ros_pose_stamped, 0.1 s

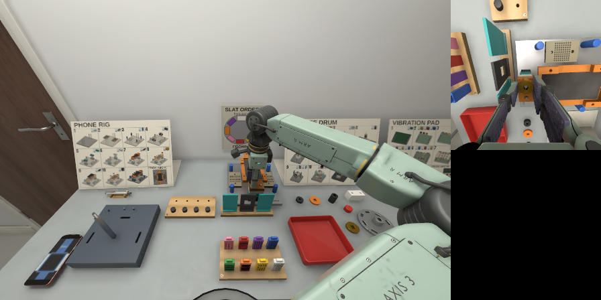R 647 -103 124, 0 0 -100, 100 -5 0, 27. Base. Head 0 36. Camera 244 0 557, 81 0 -59, 0 -100 0
pose: {position: {x: 0.6467, y: -0.1031, z: 0.1239}, orientation: {x: 0.724, y: 0.690, z: 0.001, w: 0.001}}
gripper: {position: 0.0269}
base: {forward: 0.0000, left: 0.0000, turn_left: 0.000}
head: {pan: 0.001, tilt: 0.628}

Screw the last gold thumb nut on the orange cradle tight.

pose: {position: {x: 0.6467, y: -0.1021, z: 0.1239}, orientation: {x: 0.881, y: 0.474, z: 0.001, w: 0.001}}
gripper: {position: 0.0173}
head: {pan: 0.002, tilt: 0.629}
